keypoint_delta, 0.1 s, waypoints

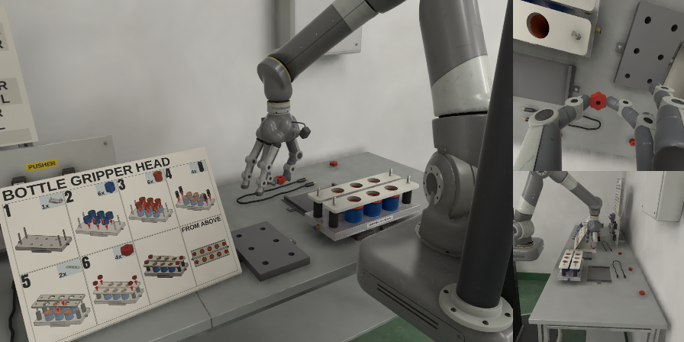R 49 382 962, 0 100 0, -79 0 -62, 25, tips 0 -26 176, 30 95 176, 0 23 177, -30 95 176. Base. Camera 524, -1 36 93, 100 4 0

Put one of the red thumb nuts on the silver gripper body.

R510494495486501494513501508t500511496i500500500m500484494r500500500 B500500500
